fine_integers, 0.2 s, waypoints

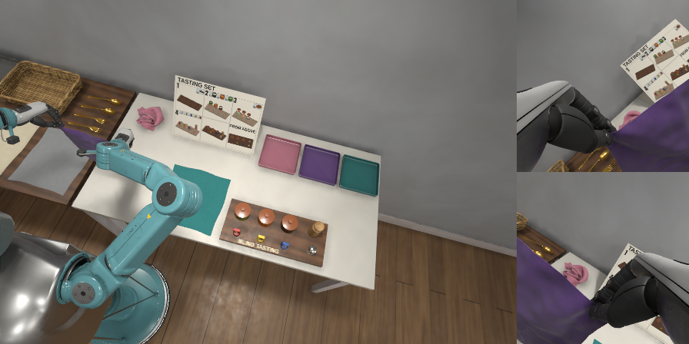R 500 -94 1141, 11 27 -96, 99 -2 11, 0, tips 15 42 124, 21 49 125, 3 44 124. L 511 127 1187, 20 -21 -96, -94 24 -25, 0, tips 12 -46 123, 21 -49 125, 3 -49 125. Base. Camera 36 -581 2051, 46 0 -89, 18 -98 10
50020,-9440,114117,-21318,-21097,-4055,0,1521,4155,12436,2123,4925,12530,305,4428,12392,51135,12748,118675,-18592,24481,-4566,0,1214,-4562,12341,2143,-4934,12536,277,-4919,12531,0,0,0

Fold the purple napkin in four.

49544,-10567,115281,-22209,-21569,-3142,0,1823,6854,11203,1882,3077,11674,511,3759,12038,50590,12242,117289,-20607,24130,-5068,0,1788,-7000,11155,1874,-2947,11600,473,-4003,11988,-1,-24,0
